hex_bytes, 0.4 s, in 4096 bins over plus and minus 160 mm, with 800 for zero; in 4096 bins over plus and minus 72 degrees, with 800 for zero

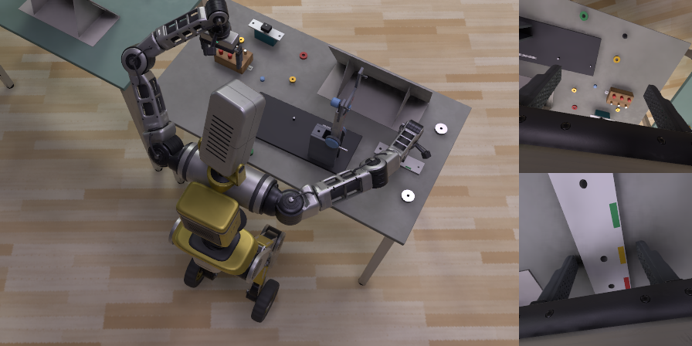R 522 1811 955, 0 100 0, -51 0 -86, 78. L -133 1353 1079, 0 100 0, -89 0 46, 110. Base. Camera 1826, -1 90 44, 100 1 0

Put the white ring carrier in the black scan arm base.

8067FF80A800800800A78800800800800800800000800800800
